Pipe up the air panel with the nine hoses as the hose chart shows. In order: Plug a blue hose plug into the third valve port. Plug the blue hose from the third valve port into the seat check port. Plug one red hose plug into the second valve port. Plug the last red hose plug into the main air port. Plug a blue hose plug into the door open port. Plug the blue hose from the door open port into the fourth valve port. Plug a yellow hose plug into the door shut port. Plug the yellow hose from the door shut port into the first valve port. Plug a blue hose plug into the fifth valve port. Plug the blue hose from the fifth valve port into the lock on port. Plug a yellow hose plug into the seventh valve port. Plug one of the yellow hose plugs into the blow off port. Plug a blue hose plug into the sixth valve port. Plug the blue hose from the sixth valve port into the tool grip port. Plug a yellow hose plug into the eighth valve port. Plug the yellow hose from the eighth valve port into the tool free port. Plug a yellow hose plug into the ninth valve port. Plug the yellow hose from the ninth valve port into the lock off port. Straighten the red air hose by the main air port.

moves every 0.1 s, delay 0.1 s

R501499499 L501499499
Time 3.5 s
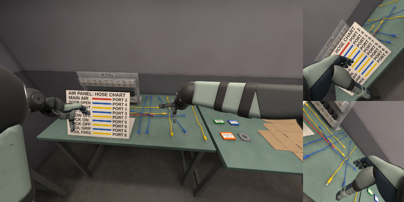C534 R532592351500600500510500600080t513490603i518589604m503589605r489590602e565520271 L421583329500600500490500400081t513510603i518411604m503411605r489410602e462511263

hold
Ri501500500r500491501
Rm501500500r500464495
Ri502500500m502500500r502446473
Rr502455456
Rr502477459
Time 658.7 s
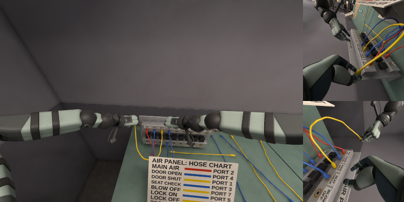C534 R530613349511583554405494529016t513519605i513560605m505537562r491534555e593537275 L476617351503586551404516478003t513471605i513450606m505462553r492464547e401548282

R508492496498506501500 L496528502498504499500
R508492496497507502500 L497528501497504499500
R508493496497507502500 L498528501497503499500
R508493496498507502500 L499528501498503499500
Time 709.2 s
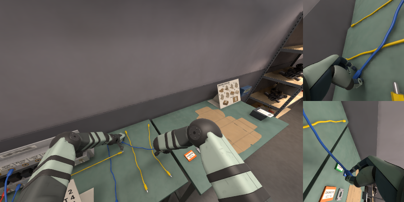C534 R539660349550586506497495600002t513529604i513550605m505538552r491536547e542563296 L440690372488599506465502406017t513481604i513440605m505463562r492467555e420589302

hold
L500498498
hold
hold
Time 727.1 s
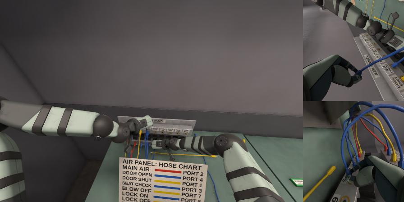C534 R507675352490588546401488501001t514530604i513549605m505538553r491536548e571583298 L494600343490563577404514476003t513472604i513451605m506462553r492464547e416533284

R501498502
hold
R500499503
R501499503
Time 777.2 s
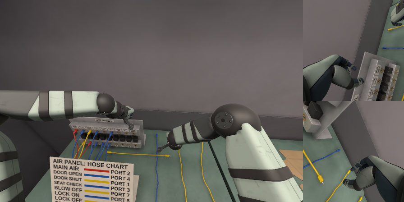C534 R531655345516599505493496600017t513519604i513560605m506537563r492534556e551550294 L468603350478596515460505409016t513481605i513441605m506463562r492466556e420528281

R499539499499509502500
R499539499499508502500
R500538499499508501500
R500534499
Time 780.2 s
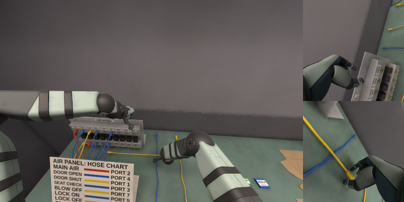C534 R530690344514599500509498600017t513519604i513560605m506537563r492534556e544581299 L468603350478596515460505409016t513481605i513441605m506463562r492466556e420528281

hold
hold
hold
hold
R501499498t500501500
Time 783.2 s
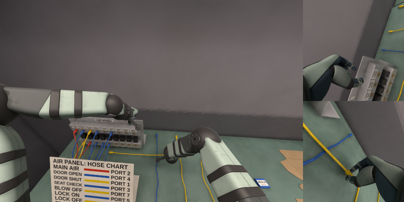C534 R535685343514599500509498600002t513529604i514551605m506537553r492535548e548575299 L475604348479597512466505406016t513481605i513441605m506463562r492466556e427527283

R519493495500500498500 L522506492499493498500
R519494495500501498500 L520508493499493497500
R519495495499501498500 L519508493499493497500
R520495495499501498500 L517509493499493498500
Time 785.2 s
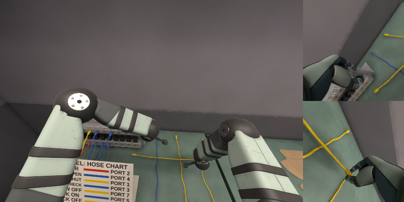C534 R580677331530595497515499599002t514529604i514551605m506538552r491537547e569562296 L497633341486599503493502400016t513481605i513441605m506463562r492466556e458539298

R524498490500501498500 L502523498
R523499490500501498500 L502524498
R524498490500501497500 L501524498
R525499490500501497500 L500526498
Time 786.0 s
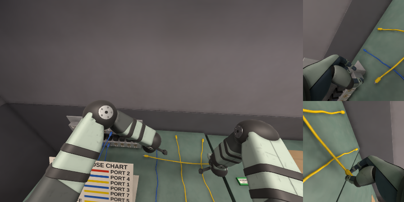C534 R600677324535593495517499598002t514529604i514551605m506538552r491537547e577562294 L498652340486599503493502400016t513481605i513441605m506463562r492466556e464552303

R509499495 L498510499
L498505499
R501499498500501500500
hold
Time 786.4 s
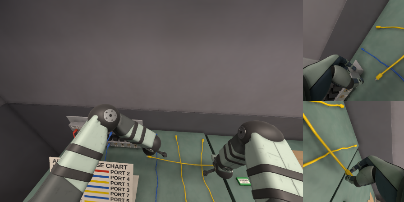C534 R605677323537593495517498598002t514529604i514551605m506538552r491537547e579562294 L498657340486599503493502400016t513481605i513441605m506463562r492466556e464556305

hold
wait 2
R498498500
L498500500
hold
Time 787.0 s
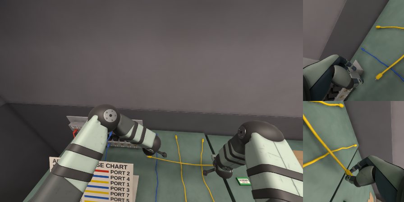C534 R604677323537593495518498598002t514529604i514551605m506538552r491537547e579562294 L498657340486599503493502400016t513481605i513441605m506463562r492466556e464556305

R498499499 L498500499
hold
hold
hold
L499503499
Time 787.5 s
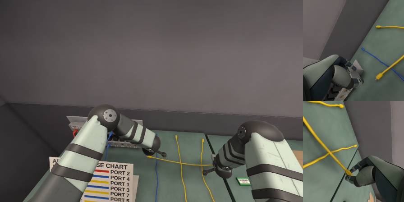C534 R604677323537593495518498598002t514529604i514551605m506538552r491537547e579562294 L498657340486599503493502400016t513481605i513441605m506463562r492466556e464556305

L499507500500501500500
L500512501500502500500
L500515502500502500500
L499520502500503500500
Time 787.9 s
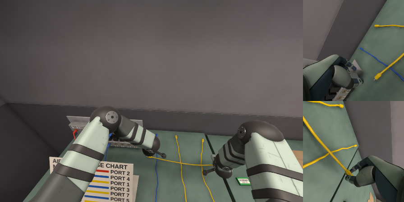C534 R604677323537593495518498598002t514529604i514551605m506538552r491537547e579562294 L498661341486599503492502400016t513481605i513441605m506463562r492466556e465558305

L499524501500504500500
L499526500500504500500
L499526500500503500500
L499525500500502499500
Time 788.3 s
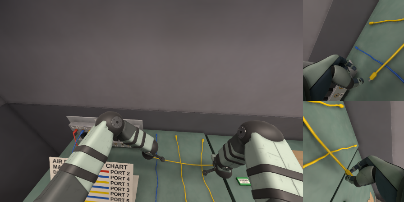C534 R604677323537593495518498598002t514529604i514551605m506538552r491537547e579562294 L498672342486599503487501401016t513481605i513441605m506463562r492466556e466566307

L499525499
L499522499501501500500
L499518499
L499513499
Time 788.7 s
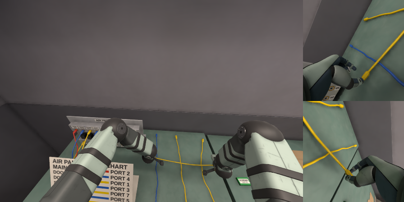C534 R604677323537593495518498598002t514529604i514551605m506538552r491537547e579562294 L498682342486599504485502401016t513481605i513441605m506463562r492466556e467574307

L499510498
hold
hold
hold
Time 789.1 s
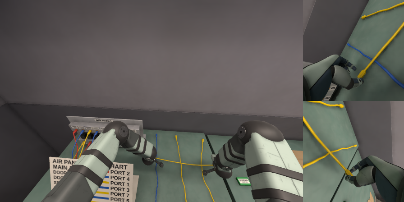C534 R604677323537593495518498598002t514529604i514551605m506538552r491537547e579562294 L498685342486599504485502401016t513481605i513441605m506463562r492466556e468578307

hold
L499500499
L498501499
L498502499
L498503500
L498503500500500499500
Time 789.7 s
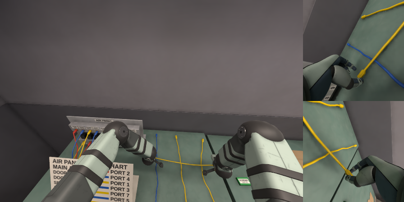C534 R604677323537593495518498598002t514529604i514551605m506538552r491537547e579562294 L498686342486599504485502401016t513481605i513441605m506463562r492466556e468578307

L498504499
L498504499
L499504499
L499504499
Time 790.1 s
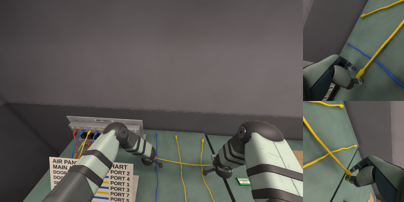C534 R604677323537593495518498598002t514529604i514551605m506538552r491537547e579562294 L497688342487599504485502401016t513481605i513441605m506463562r492466556e468580307

L499503499
L499503499
L500502499
L500501499
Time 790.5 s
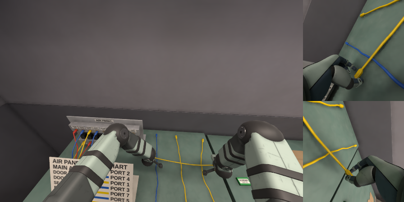C534 R604677323537593495518498598002t514529604i514551605m506538552r491537547e579562294 L497690342487599504485502401016t513481605i513441605m506463562r492466556e468582307

L499501499
hold
hold
L500499499t500497500i500501500
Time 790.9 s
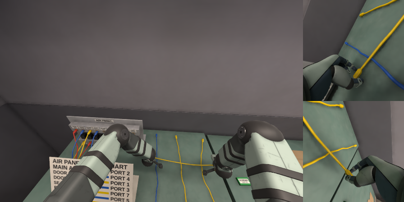C534 R604677323537593495518498598002t514529604i514551605m506538552r491537547e579562294 L497690342487599504485502401016t513481605i513441605m506463562r492466556e468582307

Lt500494500i500504500
Lt500494500
Lt500494500i500504500
Lt500495500i500504500
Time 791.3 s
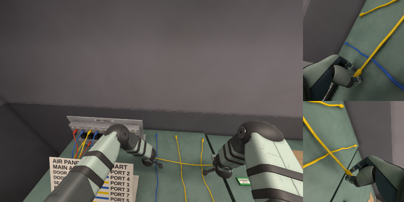C534 R604677323537593495518498598002t514529604i514551605m506538552r491537547e579562294 L498690342487599504485502401010t513476605i513444605m506463562r492466556e468582307

Lt500495500i500504500
Lt500495500i500504500
Lt500495499i501505500
Lt500497499i500502500
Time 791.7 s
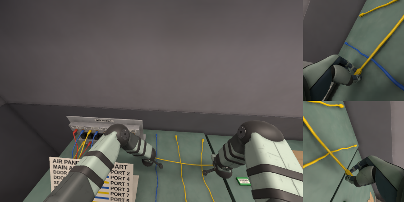C534 R604677323537593495518498598002t514529604i514551605m506538552r491537547e579562294 L498690342487599504485502401003t513471605i513447606m506463562r492466556e468582307

Lt501493498i501506498m500500499r500500499
Lt501490496i502510496m500500497r500500497
Lt501489496i502511496
Lt501489496m500500497
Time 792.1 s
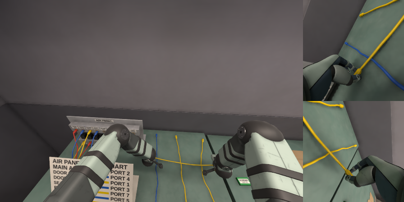C534 R604677323537593495518498598002t514529604i514551605m506538552r491537547e579562294 L498690342487599504485502401002t513470604i513448605m506463561r492466554e468582307

Lm500500497r500500498
Lr500500498
Lm500500497r500500498
hold
Lm500500497r500500498
hold
R497496500 L500495499
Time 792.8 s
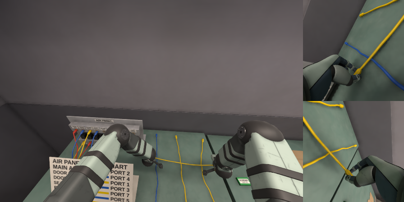C534 R604677323537593495518498598002t514529604i514551605m506538552r491537547e579562294 L498690342487599504485502401002t513470604i513448605m506463556r492466551e468582307

R494492500 L500491499m500499498r500499498
R491487501 L500485499
R489484501 L500480498
R488479502500498499500 L500474498e494482501
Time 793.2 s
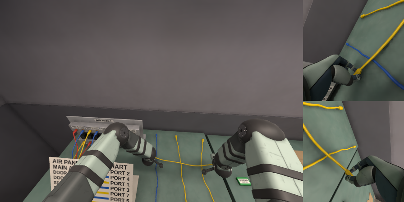C534 R602674323537593495518499598002t514529604i514551605m506538552r491537547e578559293 L498687342487599504485502401002t513470604i513448605m506462553r492465548e468579307

R487476502500497499500 L500470499r499499499
R487473502501496499500 L500468499500501501500
R489472502501495498500e495477494 L500468499501501503500
R491472502500494498500 L500469498502502504500
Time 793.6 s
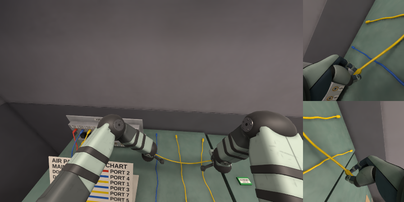C534 R598663325538592497514498599002t514529604i514551605m506538552r491537547e574549291 L499674342487599504484502401002t513470604i513448605m506462553r491464547e466568307

R492472502500494498500 L501469497502503505500
R492472502501495498500 L499469497501503505500
R492470503501495498500 L498467497502503505500
R492469503501494498500 L497467497502503505500
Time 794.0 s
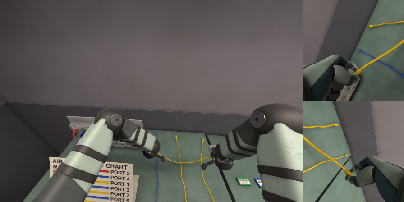C534 R594653326541591501506497600002t514529604i514551605m506538552r491537547e572540287 L498662342480598507480503402002t513470604i513448605m506462553r491464547e467559305

R492470503500494498500 L498468497502503505500e498479493
R492471503500494498500 L498468497502503505500
R492472503501495498500 L497469497502503505500
R492472502501495498500 L496470497502503505500
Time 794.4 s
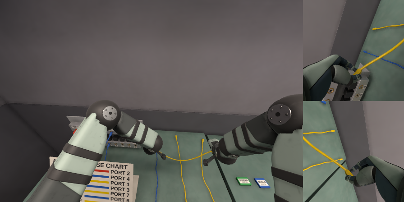C534 R591639328544590505496496600002t514529604i514551605m506538552r491537547e569528278 L497647341473596512475505403002t513470604i513448605m506462553r491464547e467546300

R490472503501494498500 L496470497501502505500
R489474502500494498500 L496470497502502505500
R488475502501494498500 L496470498502503505500
R487475502501494498500 L496471499502504505500
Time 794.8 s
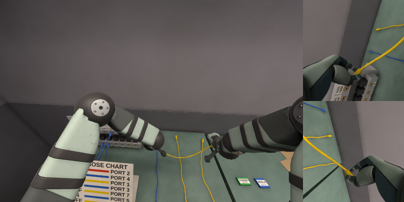C534 R588629330545589509489495599002t514529604i514551605m506538552r491537547e567522272 L496636340467593515472505404002t513470604i513448605m506462553r491464547e466539296

R486475502501494498500 L495472499502504505500t502489497
R484476502501494498500 L493473499502505504500
R483477502501494497500 L490473499502506503500
R483477502501494497500 L487473500502507503500e477485491
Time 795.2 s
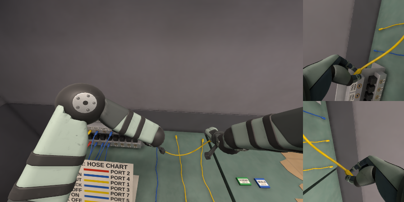C534 R582619331547587515480494598002t514529604i514551605m506538552r491537547e564516265 L494624340462590520465506406002t513470604i513448605m506462553r491464547e463531291

R482477502501494498500 L485474500503507503500
R480477502502494498500 L483475500503507503500
R479478502502494498500 L482475501502507504500
R479479502501494498500 L480475501502507504500
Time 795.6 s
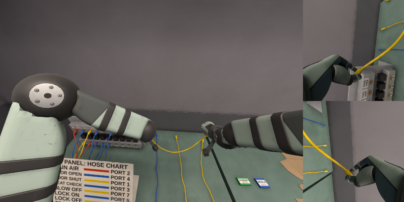C534 R574609333548585522470493595002t514529604i514551605m506538552r491537547e558511256 L488612341460587528454507411002t513470605i513448605m506462553r491464547e451523285

R478479503501493498500 L478475502503506503500
R477479503501493498500 L477475502503506503500
R477480502501494498500 L476477502502507503500
R479482501501495499500 L479480502502506503500
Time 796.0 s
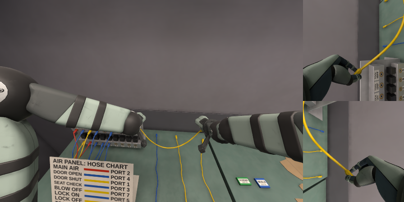C534 R566601334549583527462493592002t514529604i514551605m506538552r491537547e555509251 L480603342458584534447508416002t513470605i513448605m506462553r491464547e441520280

R482485501501496499500 L482483501502505502500
R487490501501496499500 L487487501501503502500
R492493500 L491491501501502501500e484503497
L496494500
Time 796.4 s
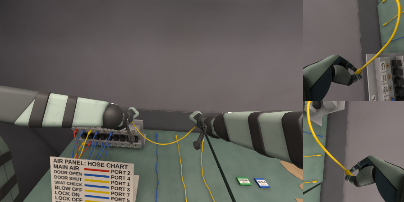C534 R558595335548582531455492589002t514529604i514551605m506538552r491537547e552508247 L472595344458582539440508420002t513470605i513448605m506462553r491464547e429519275

R500498499
hold
hold
hold
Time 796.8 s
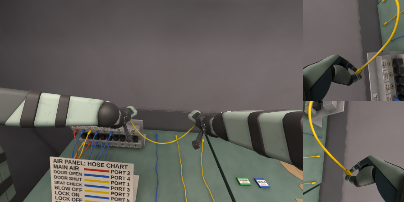C534 R557594335548582532455492589002t514529604i514551605m506538552r491537547e551508246 L471594344459582540440508421002t513470605i513448605m506462553r491464547e427519274

hold
R501500498 L501499498
L502499499
hold
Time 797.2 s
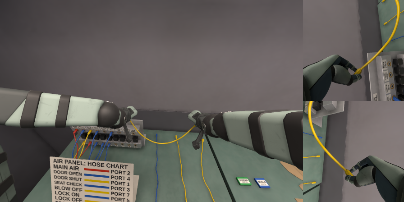C534 R558594335548582532455492589002t514529604i514551605m506538552r491537547e551508246 L471594344459582540440508421002t513470605i513448605m506462553r491464547e428519274

hold
L500500498
hold
B500505500
B499514500
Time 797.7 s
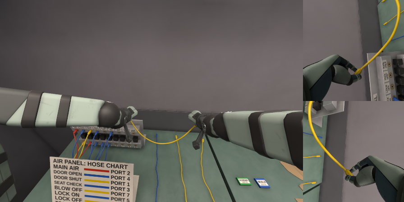C534 R558594335548582532455492589002t514529604i514551605m506538552r491537547e551508246 L471594344459582540440508421002t513470605i513448605m506462553r491464547e428519274

R499499499 B497524500
L495500499500501500500 B496534499
B496542499
B496550500
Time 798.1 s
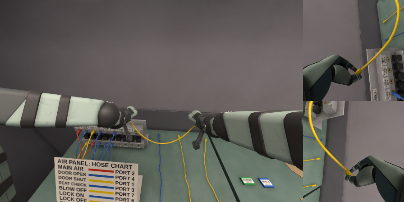C534 R557594335548582531455492589002t514529604i514551605m506538552r491537547e549508246 L470594344458582540439508421002t513470605i513448605m506462553r491464547e425519274

B495555500
B494559499
L500499499 B494561499
B494562499
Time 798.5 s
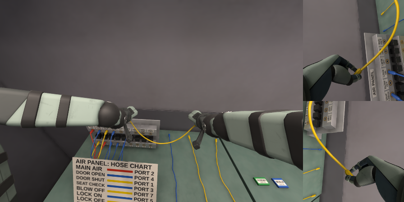C534 R558594335548582531455492589002t514529604i514551605m506538552r491537547e548508246 L471595344458582540439508421002t513470605i513448605m506462553r491464547e424519274

B494561499
B494559499
B495554500
B496548500
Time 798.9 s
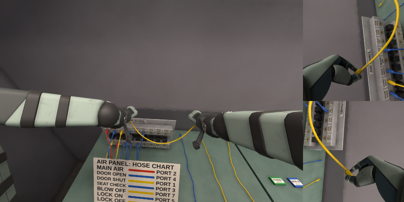C534 R558594335548582532455492589002t514529604i514551605m506538552r491537547e552508246 L471594344459582540439508421002t513470605i513448605m506462553r491464547e428519274

B496541500
B497532499
B498523500
B499513500
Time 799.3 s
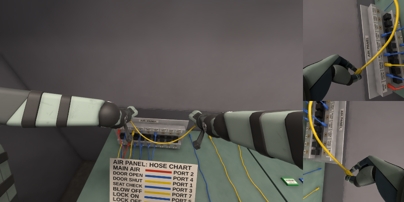C534 R559594335549582531455492589002t514529604i514551605m506538552r491537547e553508246 L472595344459582540439508421002t513470605i513448605m506462553r491464547e429519274

hold
hold
hold
hold
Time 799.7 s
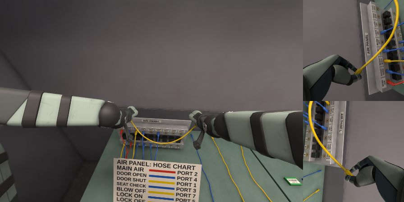C534 R559594335548582531455492589002t514529604i514551605m506538552r491537547e553508247 L472594344459582540439508421002t513470605i513448605m506462553r491464547e429519274

hold
hold
hold
hold
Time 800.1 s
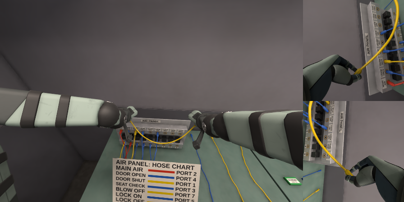C534 R558594335548582532455492589002t514529604i514551605m506538552r491537547e552508246 L471594344459582540439508421002t513470605i513448605m506462553r491464547e428519274

hold
R501497498500499500500e508500500 L502499499500501500500
R499493498501498500500e516499499 L503500499499503500500
R497491498501498500500e521499498 L503502500499505499500
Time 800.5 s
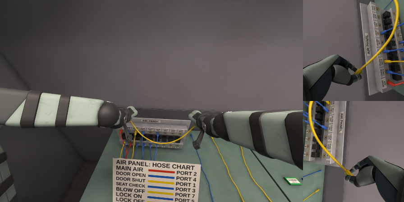C534 R558593335548582532454492589002t514529604i514551605m506538552r491537547e555507246 L471594344459582540438508422002t513470605i513448605m506462553r491464547e427520274

R496491498501497499500e524500499 L504504500499507498500
R495490499501496499500e527501499 L505507500498508498500
R494489499502495499500e527502499 L507509500497509499500
R494488499502494499500e524503498 L508511501497510498500
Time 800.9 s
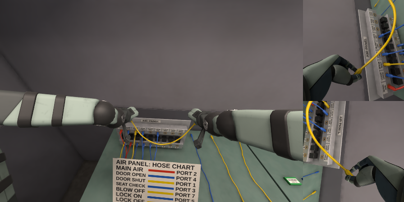C534 R556589335547581536450491586002t514529604i514551605m506538552r491537547e565508245 L473597345465584542431507428002t513470605i513448605m506462553r491464547e422523276

R494488498502494499500e520503498 L508510501498511498500
R492488498502495499500e517503499 L507510500498510498500
R491489498502495499500e514503500 L506511500498510498500
R492490499502495499500 L507512500497510498500
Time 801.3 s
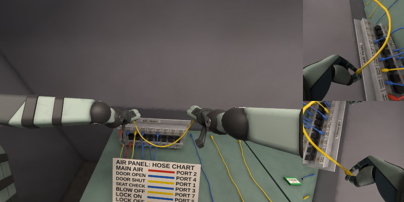C534 R553585335545579541443490582002t514529604i514551605m506538552r491537547e571508243 L476601345472586544422506438002t513470605i513448605m506462553r491464547e418527278

R492490499502495499500e510503500 L507512501497510498500
R491491499502494499500 L508512501498510498500
R492492499502494499500 L509512500498511498500
R491492499502494499500e505501501 L509512500498511498500
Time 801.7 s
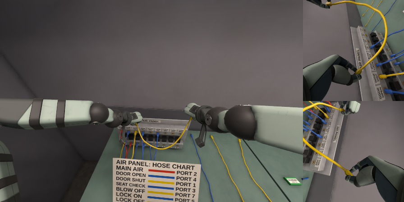C534 R550581335543577547437489577002t514529604i514551605m506538552r491537547e576509242 L480607346481588544414506450002t513470605i513448605m506462553r491464547e414532281

R490492499502495499500 L508512500497510498500
R490494499502495499500e506503504 L508513500497510498500
R490495499502495499500 L508513500498510498500
R490495499502495499500e508504505 L509514500498510498500
